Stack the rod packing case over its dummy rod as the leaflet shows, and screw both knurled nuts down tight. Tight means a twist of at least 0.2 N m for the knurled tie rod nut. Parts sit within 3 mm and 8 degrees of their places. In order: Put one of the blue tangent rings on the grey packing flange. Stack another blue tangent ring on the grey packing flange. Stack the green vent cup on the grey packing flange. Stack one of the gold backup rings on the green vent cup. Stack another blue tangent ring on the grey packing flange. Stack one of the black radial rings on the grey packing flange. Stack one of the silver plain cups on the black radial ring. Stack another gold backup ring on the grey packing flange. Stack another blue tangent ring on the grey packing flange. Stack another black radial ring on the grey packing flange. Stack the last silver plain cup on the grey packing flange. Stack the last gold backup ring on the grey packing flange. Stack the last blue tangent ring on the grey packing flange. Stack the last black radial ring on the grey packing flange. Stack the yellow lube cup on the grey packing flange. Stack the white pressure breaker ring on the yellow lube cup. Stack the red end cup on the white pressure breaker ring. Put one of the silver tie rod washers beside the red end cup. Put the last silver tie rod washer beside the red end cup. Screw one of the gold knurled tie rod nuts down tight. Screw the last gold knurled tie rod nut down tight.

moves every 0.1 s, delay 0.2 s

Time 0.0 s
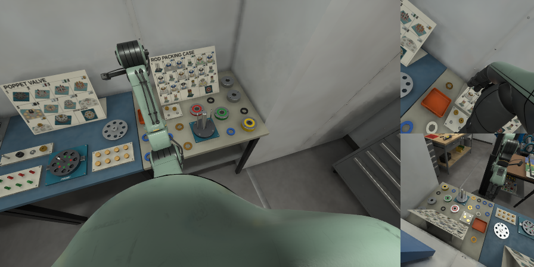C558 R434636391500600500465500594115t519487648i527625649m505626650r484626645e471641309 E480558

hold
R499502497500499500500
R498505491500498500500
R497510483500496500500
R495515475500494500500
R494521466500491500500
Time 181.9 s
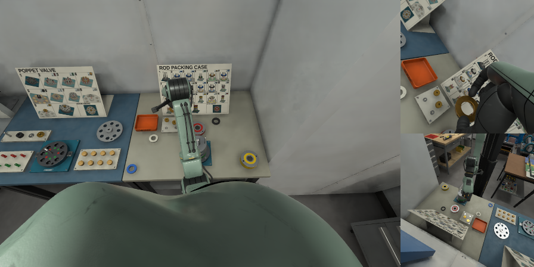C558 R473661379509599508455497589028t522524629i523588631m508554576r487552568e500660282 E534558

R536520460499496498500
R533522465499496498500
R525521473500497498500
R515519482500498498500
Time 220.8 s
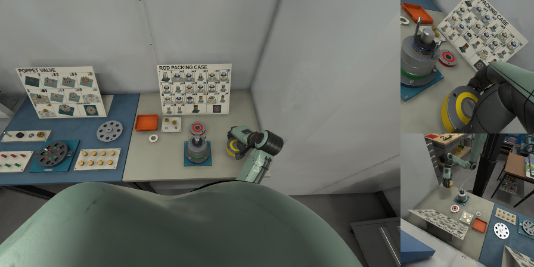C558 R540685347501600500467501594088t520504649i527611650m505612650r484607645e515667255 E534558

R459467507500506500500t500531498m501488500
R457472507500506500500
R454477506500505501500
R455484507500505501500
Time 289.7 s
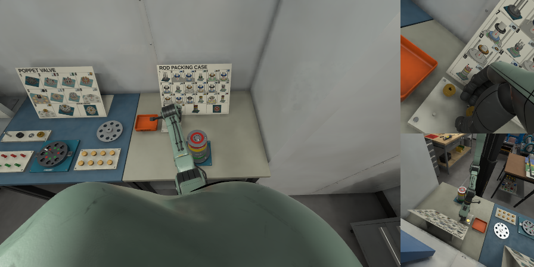C558 R460714404500600500496500600029t519533649i531580650m508582650r487549579e491654292 E534558

Rt500504500i500495500m500501500
Rt500504500i500494500
Rt500504500i500494500
Rt500504500i500494500
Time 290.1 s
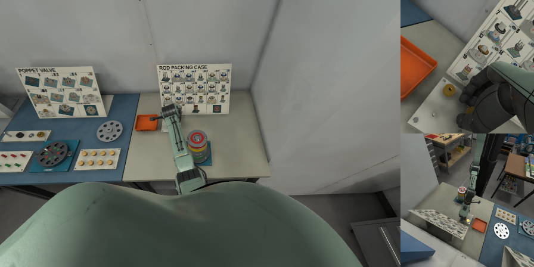C558 R460714404500600500496500600021t519537649i531574650m508582650r487549579e491654292 E534558

Rt500504500i500494500
Rt500504500i500494500
Rt500504500i500494500
Rt500504500
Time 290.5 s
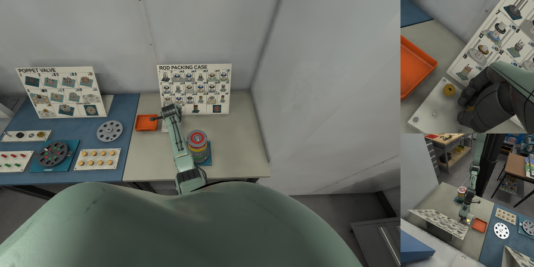C558 R460714404500600500496500600013t520542649i531566650m508582650r487549579e491654292 E534558

Rt500504500
Rt500504500
Rt500504500
Rt500502499i499498499m500497499
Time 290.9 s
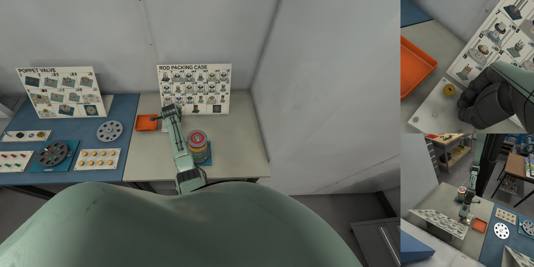C558 R460714404500600500496500600006t520547649i531562650m508582650r487549579e491654292 E534558

Rt501509496i498494498m500493498r500500498
Rt500502500i499500500m500499500r500500501
Rt501508498i499496499m499496499r500500499
Ri499495498r500500497
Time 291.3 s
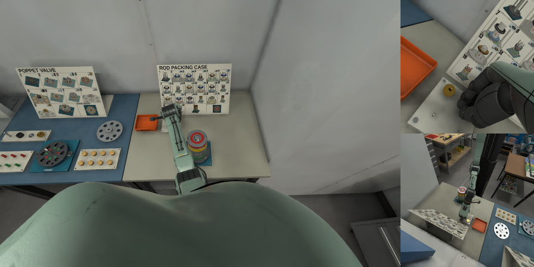C558 R460714404500600500496500600002t519550648i530562650m509580650r487549579e491654292 E534558

Rt501504498i499496498m500498499
hold
Rt501503499
hold
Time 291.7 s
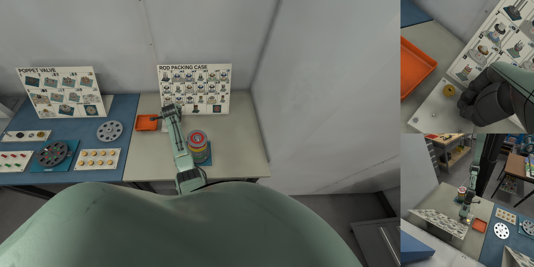C558 R460714404500600500496500600001t519551648i530562650m508581649r487548576e491654292 E534558

hold
R501497499
R501493499
R501488500r500501499
R500484501t501505499m500499500
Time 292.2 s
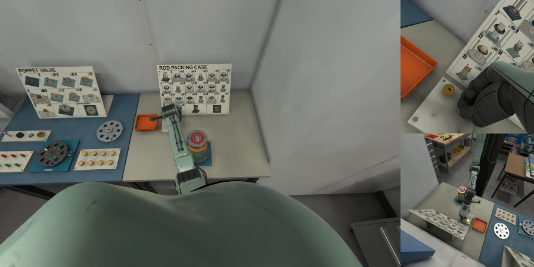C558 R460713404500600500496500600000t519551648i530562650m508579649r487548576e492654292 E534558

R500483501t501506498i499496499m500498500
R500485500t501507497i499495498r500500499
R500491500t502508497i499494498m500498499r500500498
Rt501498501i500499500m500499501r500499505
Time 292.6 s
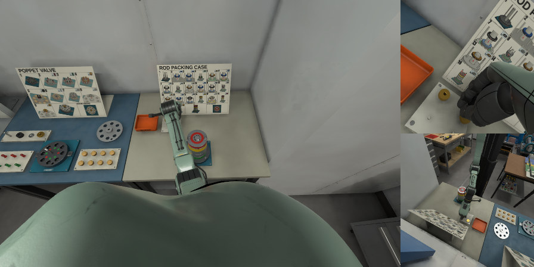C558 R460706404500600500496500600000t519553647i531562650m508577649r487549575e492654292 E534558

Rm500497501
hold
Rt501493501i500506500m500493501
R500501500t501490500i501509500m500497500
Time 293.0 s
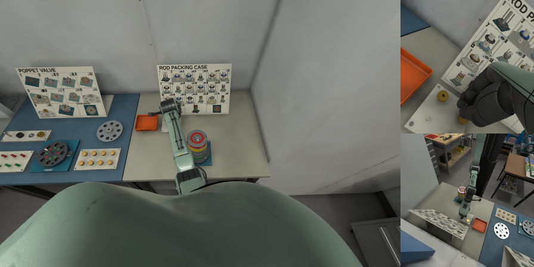C558 R460705404500600500496500600000t519550648i531562651m508575650r487548579e491654292 E534558

R500503499t500488500i500512500m500502500
R500505499t500488500i500513500m500508500
R500506499t500488500i499512500m500511500
R500505500t500489500i500511500m500511500
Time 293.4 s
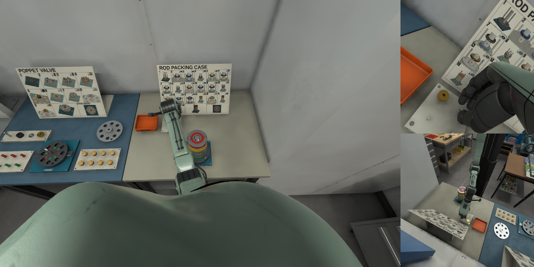C558 R460706404500600500496500600018t519538649i531574650m508575650r487548580e491654292 E534558

R499505499t500490500i500510500m500510500
hold
R500501500
hold
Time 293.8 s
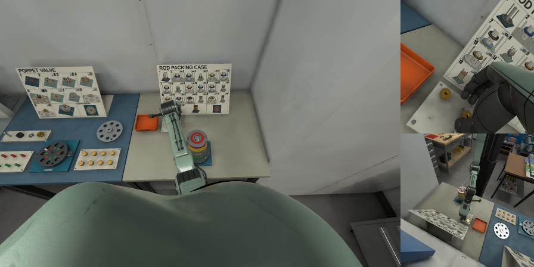C558 R460708403500600499496501600041t519526649i531587650m508587650r487548580e491654292 E534558

hold
R501499500501496500500
R503499500501491500500
R507499501500485500500
R509500501500479500500
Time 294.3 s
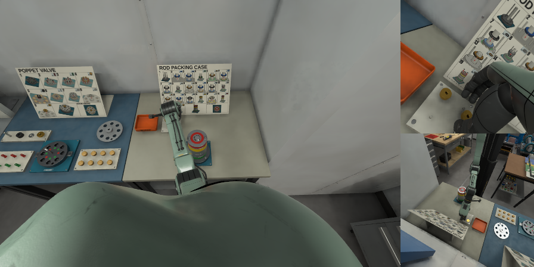C558 R460708404500600500491500600045t519524649i531588650m508588650r487548580e493655291 E534558

R510500502500476501500
R510500502500476501500
R507500502500482500500
R504501500499488500500
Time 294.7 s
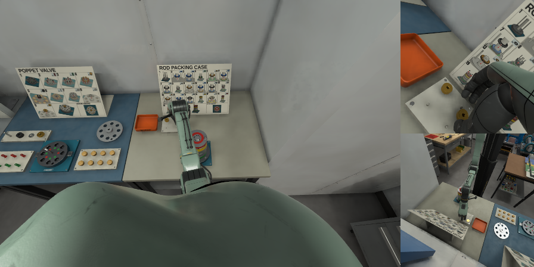C558 R464708405500600501460500592045t519524649i531588650m508588650r487548580e497654294 E534558

R502500500
hold
R500500500500500500500
hold
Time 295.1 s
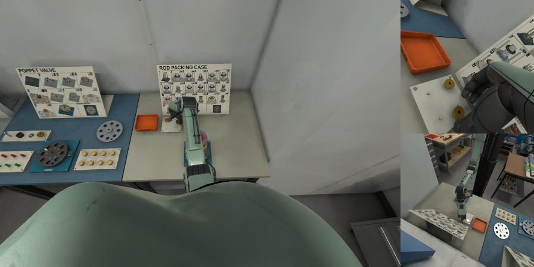C558 R465708405500600500447500585045t519524649i531588650m508588650r487548580e499652297 E534558

Rt500503500i500497500m500498500
R500505499i500498500
R501511499t501509499i500495499m500495499r500500498
R501514500t500502500i500498500m500497500r500500501
R500513501t500505499i500496499m500497499r500500499
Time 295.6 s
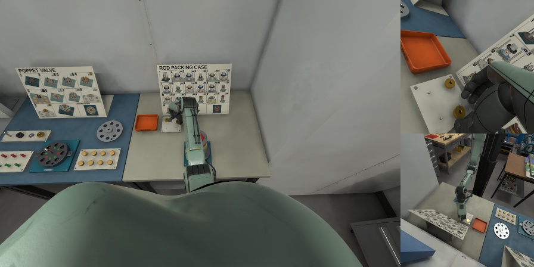C558 R465711405500600500447500585039t520528649i531586650m508586650r487548579e499652297 E534558

R500508500t499497500i500500501m500500501r500500501
Ri500501500m500501500
Ri500501500m500501500
Rt500500501i500497500m500498500
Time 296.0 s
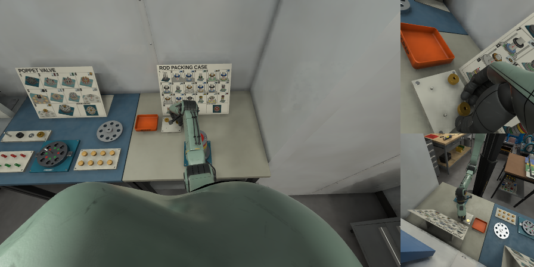C558 R465715405500600500447500584036t519529648i531584650m508584650r487548579e499652297 E534558

Rt500504500i500495500m500495500
Ri500495500
Rt500505500i500494500m500495500
Rt500504500i500495500m500495500
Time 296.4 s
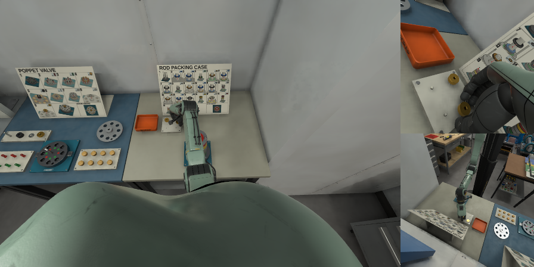C558 R465714405500600500447500585032t519530649i531581650m508581650r487548580e499652297 E534558

Ri500495500m500495500
Rt500504500i500494500m500495500
Rt500501500i500494500m500495500
Rt500504499i499497499m500498499
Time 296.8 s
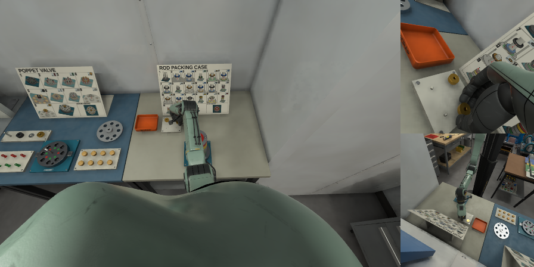C558 R465714405500600500447500585022t520534649i531574650m508575650r487548580e499652297 E534558

Rt501514496i499494497m499495497r500500497
Rt502524492i498491496m499491495r500500496
Rt503525492i498489496m499489495
Rt503524492i498488496r500500497
